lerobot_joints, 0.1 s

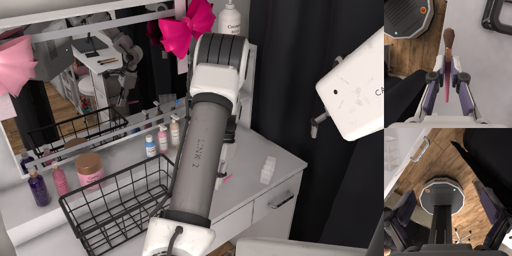R joints 131 -16 65 12 -65 8, 660 -98 199, 0 0 -100, 0 -100 0, 96. L joints 131 -5 92 -1 -58 -32, 527 232 100, -32 10 -94, 58 81 -12, 10. Torso joints 601. Camera -178 168 743, 83 15 -54, 16 -99 -3
{"right_j1.pos": 130.7, "right_j2.pos": -16.3, "right_j3.pos": 64.8, "right_j4.pos": 11.6, "right_j5.pos": -65.0, "right_j6.pos": 7.6, "right_grip.pos": 100, "left_j1.pos": 130.6, "left_j2.pos": -5.4, "left_j3.pos": 91.9, "left_j4.pos": -1.1, "left_j5.pos": -57.6, "left_j6.pos": -32.5, "left_grip.pos": 10, "t1.pos": 600.9}

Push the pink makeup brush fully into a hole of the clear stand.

{"right_j1.pos": 130.7, "right_j2.pos": -16.3, "right_j3.pos": 64.9, "right_j4.pos": 11.6, "right_j5.pos": -65.0, "right_j6.pos": 7.5, "right_grip.pos": 100, "left_j1.pos": 127.8, "left_j2.pos": -4.1, "left_j3.pos": 84.7, "left_j4.pos": 4.9, "left_j5.pos": -67.6, "left_j6.pos": -29.8, "left_grip.pos": 0, "t1.pos": 600.9}
